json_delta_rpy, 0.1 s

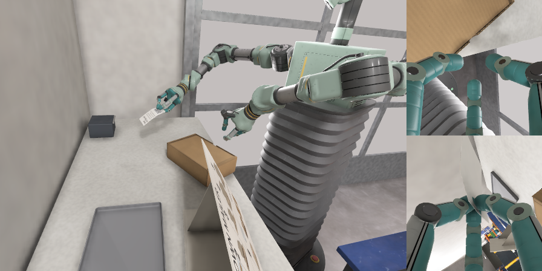R 542 -468 187, 88 32 -35, -45 78 -43, 0, tips 0 -7 146, 7 4 146, -7 3 146. L 397 -161 157, 2 -62 -79, 9 -78 61, 30, tips 0 23 146, 19 -11 146, -20 -11 147. Base. Camera 1005 416 549, -57 -69 -44, -79 61 8

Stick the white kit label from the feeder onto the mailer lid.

{"right": {"position": {"x": 1.0, "y": 0.4, "z": 0.2}, "rotation": {"roll": 0.1, "pitch": 0.1, "yaw": 0.2}}, "left": {"position": {"x": 0.7, "y": 0.1, "z": 0.0}}, "base": {"forward": -0.3, "left": 0.5, "turn_left": -0.2}}
